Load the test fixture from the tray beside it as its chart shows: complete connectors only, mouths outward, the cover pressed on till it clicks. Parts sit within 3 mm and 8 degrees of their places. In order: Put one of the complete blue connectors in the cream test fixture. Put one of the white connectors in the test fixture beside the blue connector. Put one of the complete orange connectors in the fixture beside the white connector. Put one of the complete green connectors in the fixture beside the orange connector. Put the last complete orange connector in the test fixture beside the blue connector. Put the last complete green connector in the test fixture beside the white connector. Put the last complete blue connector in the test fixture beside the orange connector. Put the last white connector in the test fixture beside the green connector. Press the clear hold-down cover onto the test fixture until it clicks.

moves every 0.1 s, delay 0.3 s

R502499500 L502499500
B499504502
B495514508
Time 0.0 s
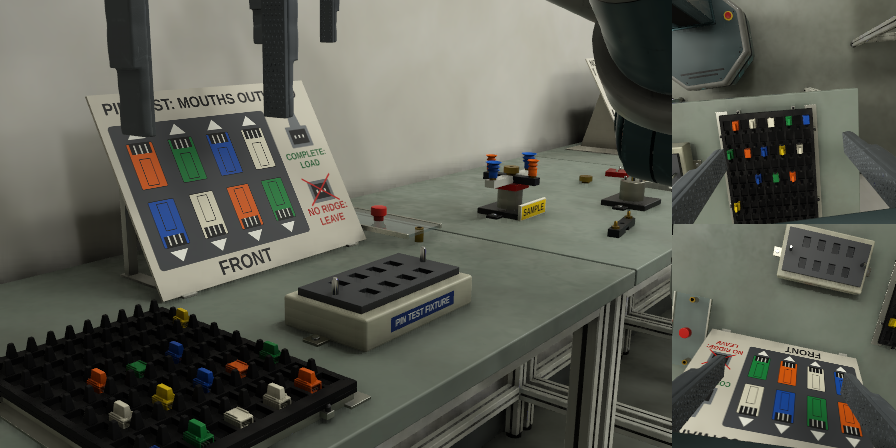C514 R484504531500600500438500421128e561470544 L475516395500600500438500421128e509454317

B489527515
B484538521
B481547526
L500500496 B479553529
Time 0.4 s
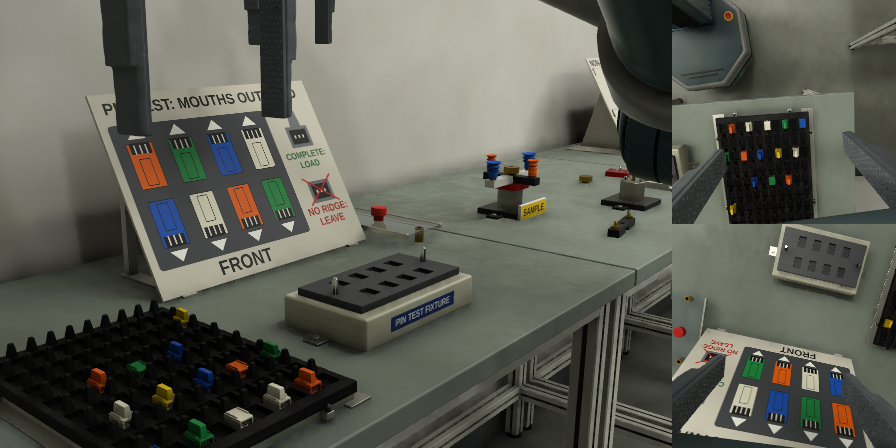C514 R481504526500600499439499420128e559470541 L475515391500600499440499420128e509454313

B478554530
B479552529
B481546526
B485538522
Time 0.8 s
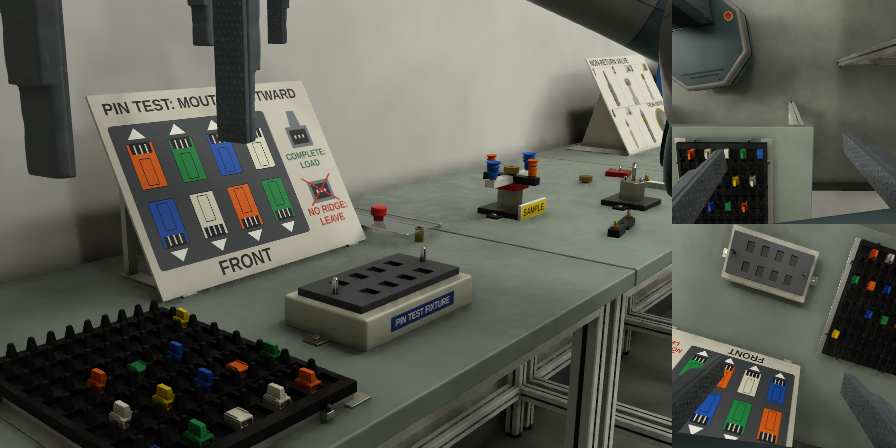C514 R465504485500600500447500415128e541470508 L472516350500600500447500415128e514454276

B489527516
B495514508
hold
hold
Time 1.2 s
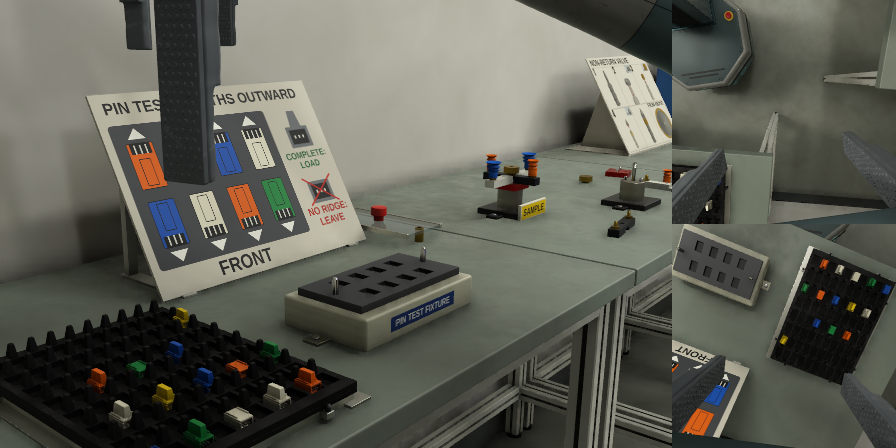C514 R457504459500600500453500412128e532470489 L472516324500600501453501412128e518454256

hold
hold
hold
hold
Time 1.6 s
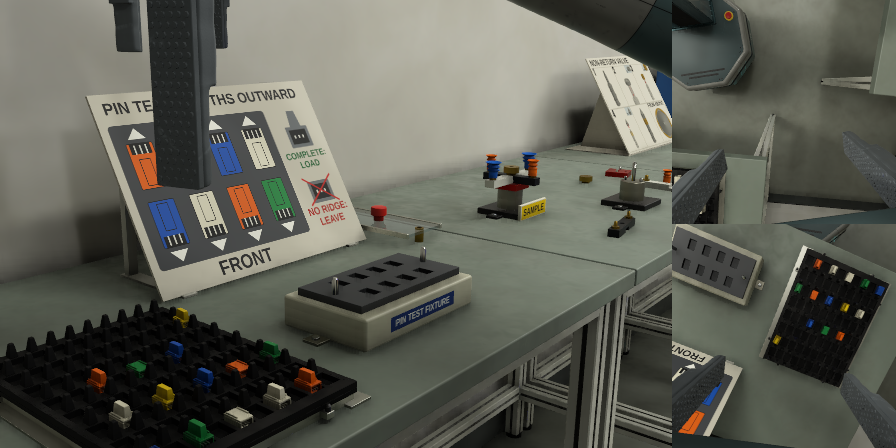C514 R456504458500600500453500412128e530470484 L472515323500600500453500412128e519453252

hold
hold
hold
hold
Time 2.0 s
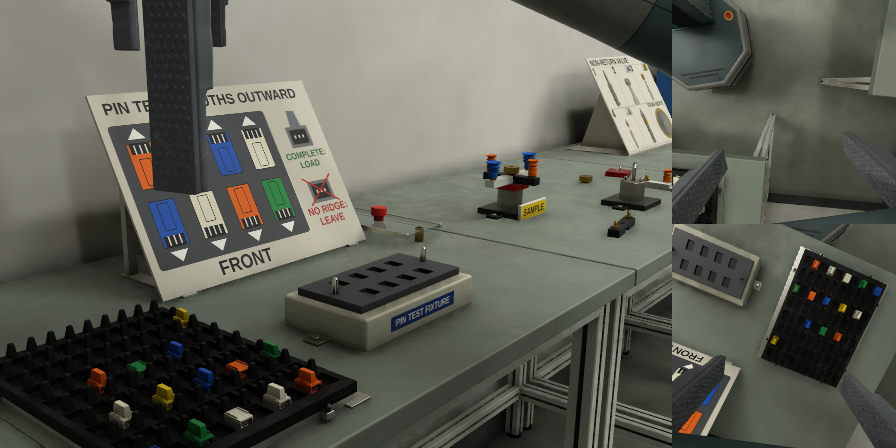C514 R456504456500600500454500411128e530470484 L472516322500600500453500412128e519454251

hold
R502506497500500500460e500500500
R502516494500501500460e502500503
R502530489500503500460e504500506
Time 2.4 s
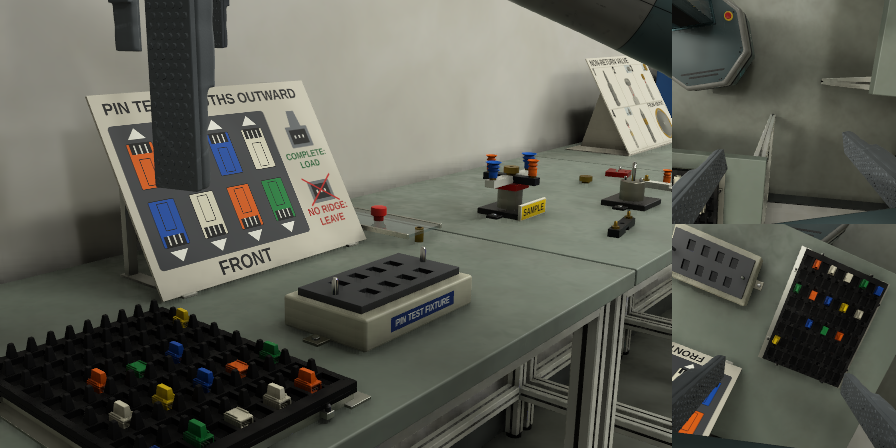C514 R456504457500600500453500412128e530470484 L472516322500600500453500412128e519454251

R502543483500504500460e504500506
R502556479500506500460e501510508
R503565477499508500468e495522509
R503571477499510500500
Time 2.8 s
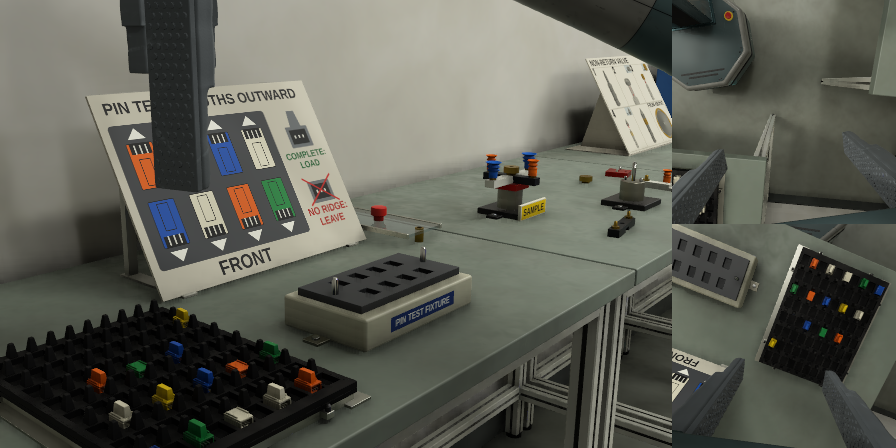C514 R456511454500600500452500412070e531470485 L472516322500600500453500412128e519454251

R502573478499510501500
R502573480499509501500
R502573483500509501500
R502570487500507500500
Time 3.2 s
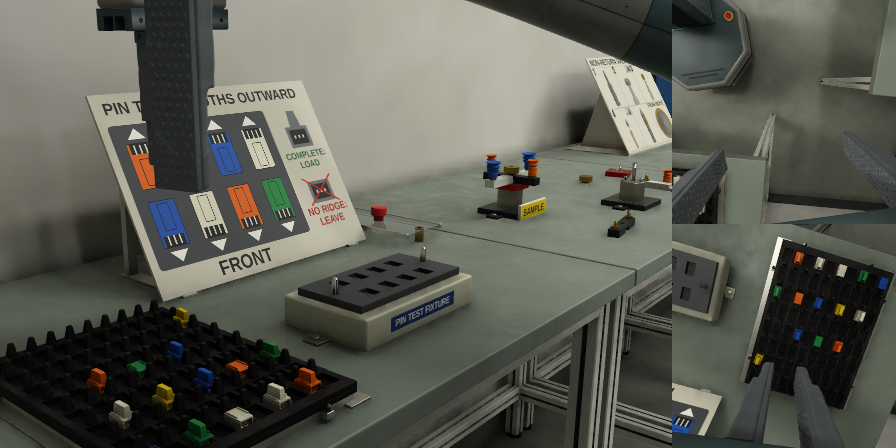C514 R457535446500600500443501418023e530475488 L472516322500600500453500412128e519454251

R502565491500505500500
R502551495
R502536498
R502519499
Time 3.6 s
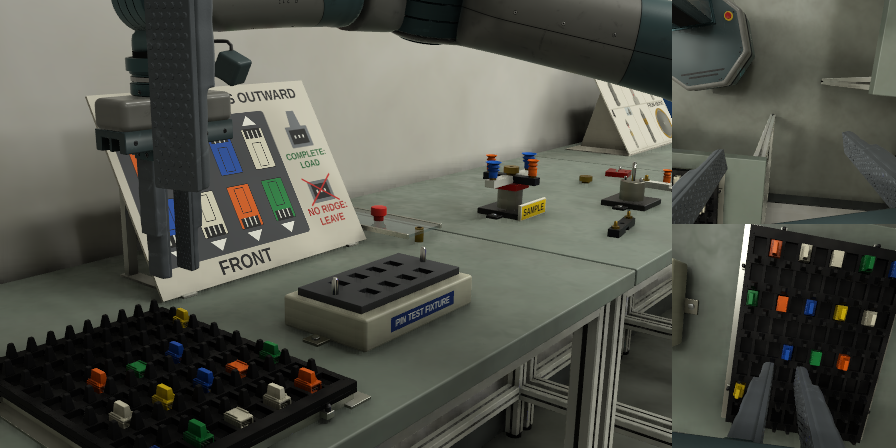C514 R457564440500600501434501425023e525492490 L472516322500600500453500412128e519454251

hold
hold
R501499501
hold
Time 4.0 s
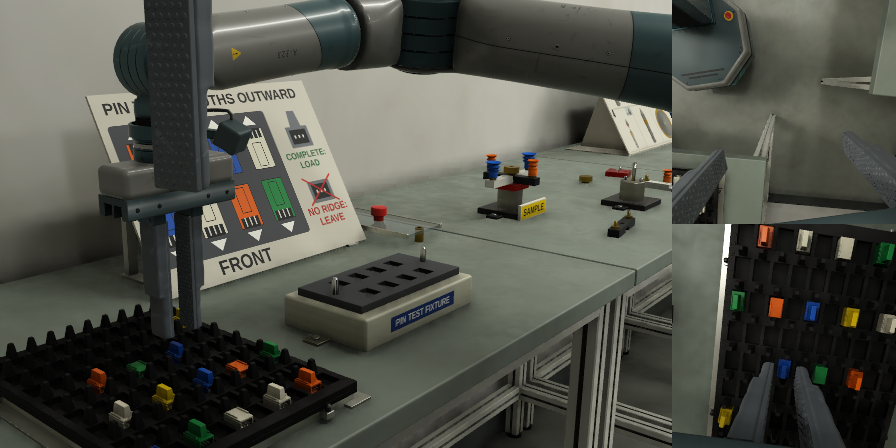C514 R457574439500600500434500425023e524497490 L472516322500600500453500412128e519454251

hold
hold
R502498501
hold
R502498501
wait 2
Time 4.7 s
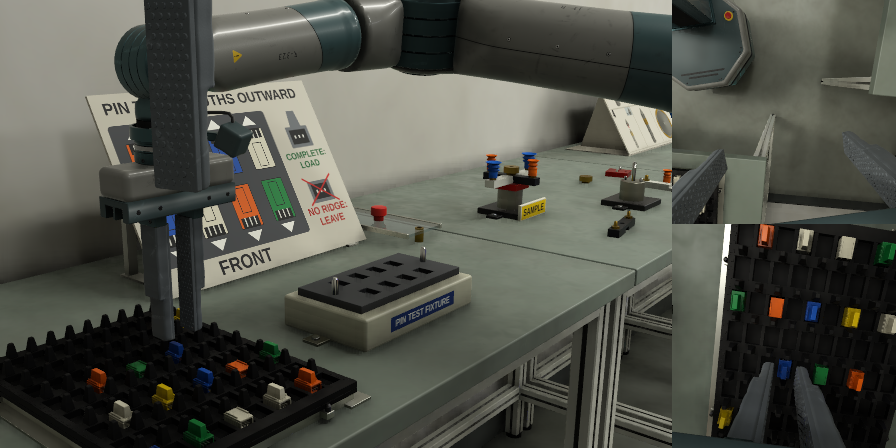C514 R457574439500600500434500425023e525498490 L472516322500600500453500412128e519454251

R501501500499501500500
R500504500
R500508500
R500511500
R501512500
R502511501
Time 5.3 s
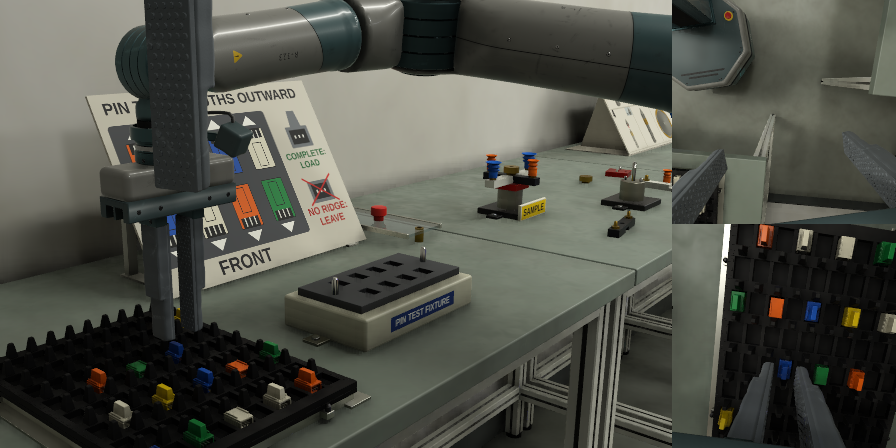C514 R457575439500600500433500426023e525498491 L472516322500600500453500412128e519454251

R502508501
R501505501
R501502500
hold
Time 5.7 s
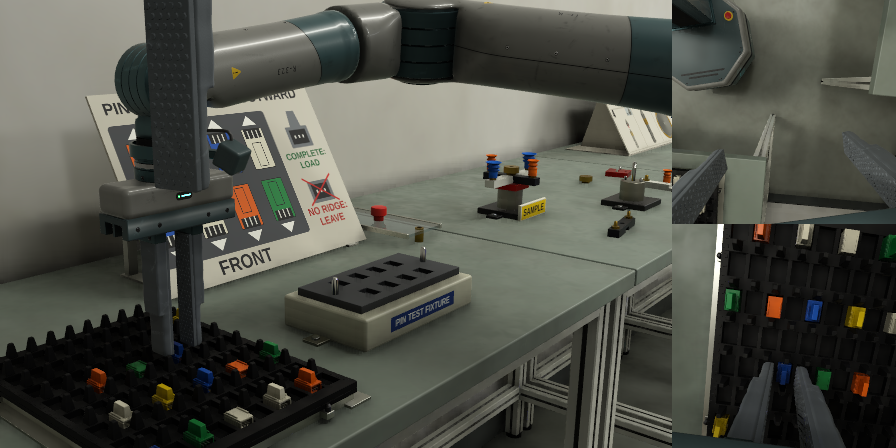C514 R457579439500600500433500426023e524501490 L472516322500600500453500412128e519454251

hold
R501499500500500501485
hold
hold
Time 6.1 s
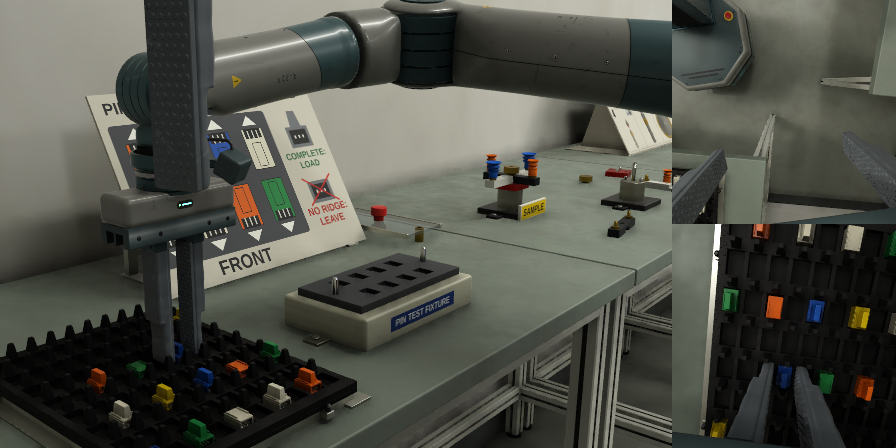C514 R457580439500600500433500426023e524502491 L472516322500600500453500412128e519454251

hold
R502499501500500500494
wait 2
R501490500
R503480501
R508466505
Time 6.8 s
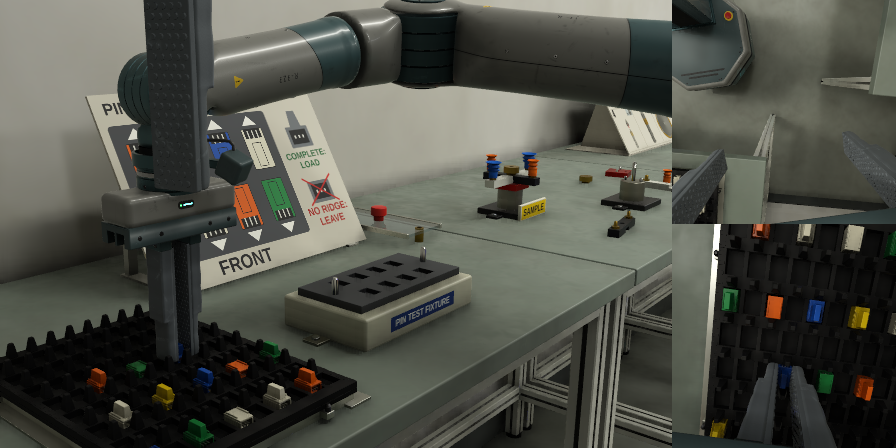C514 R457580439500600500433499426014e524502491 L472516322500600500453500412128e519454251

R518458510
R533457521
R549462531
R560472539500500499500
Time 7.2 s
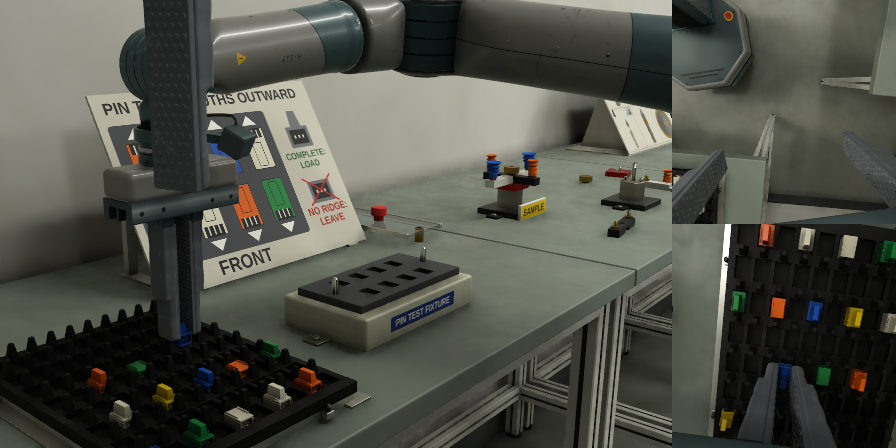C514 R458573440499600500433499426014e525498492 L472516322500600500453500412128e519454251

R566481542
R568491543
R568498543500499498500
R565506541e555505543
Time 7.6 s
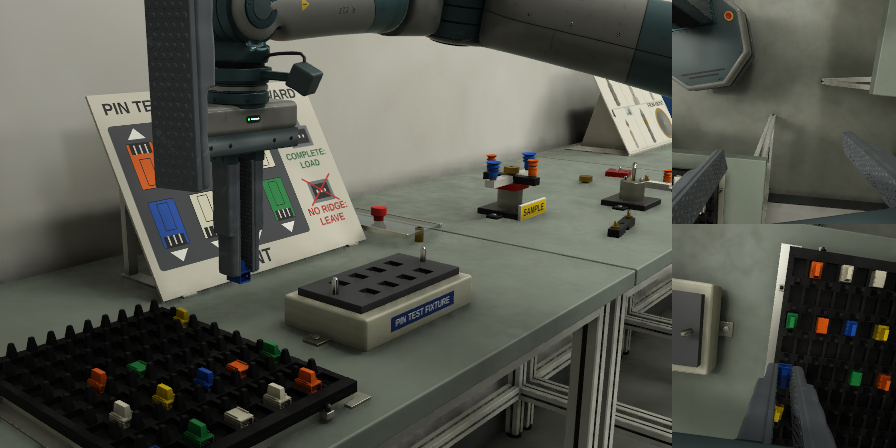C514 R475560451498600500433499426014e537490505 L472516322500600500453500412128e519454251

R558513537e551507536
R543518527
R526520517
R513514507
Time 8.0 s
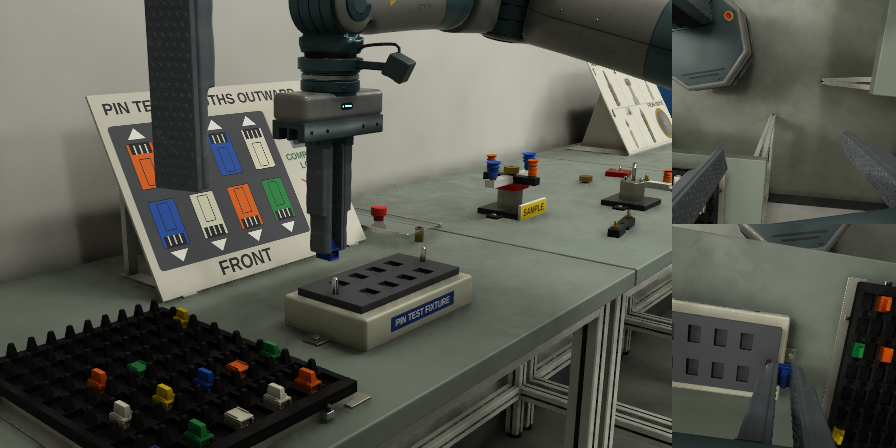C514 R498560466499600500434499425014e557489523 L472516322500600500453500412128e519454251

R505507503
hold
hold
hold
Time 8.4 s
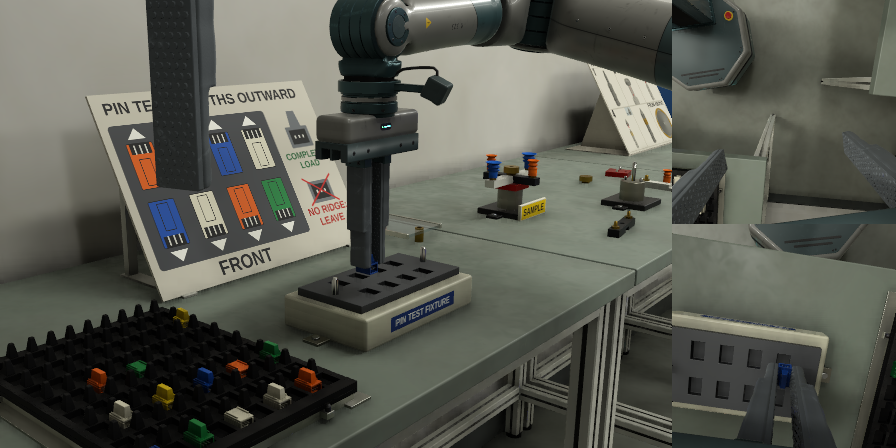C514 R507566471500600500434500425014e568493530 L472516322500600500453500412128e519454251

R503503500
R504507500
R504511500
R502512500
R501513500
